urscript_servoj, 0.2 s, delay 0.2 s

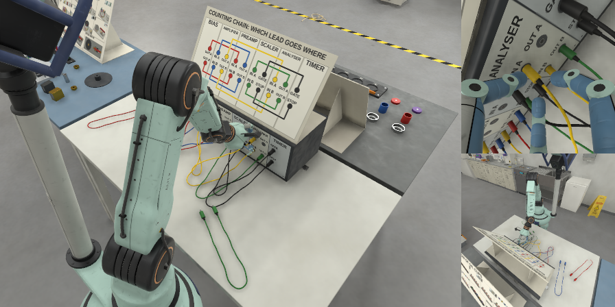R joints -21 18 124 57 -21 139, 526 141 137, 69 -1 -72, -72 1 -69, 33, tips 0 -23 146, 21 13 147, -21 13 147. Torso joints 280. Base. Camera -130 -355 925, 52 46 -72, 66 -75 0
servoj([-0.3735, 0.3195, 2.1674, 0.9885, -0.3621, 2.4345])
rq_move(196)
set_thumb([0.000, -0.023, 0.146])
set_index([0.021, 0.013, 0.147])
set_middle([-0.021, 0.013, 0.147])
set_torso([0.280])
set_base([0.000, 0.000, 0.0000])

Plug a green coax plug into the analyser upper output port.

servoj([-0.4350, 0.1336, 2.2882, 1.2173, -0.3677, 2.2415])
rq_move(202)
set_thumb([0.000, -0.022, 0.146])
set_index([0.020, 0.012, 0.146])
set_middle([-0.020, 0.011, 0.146])
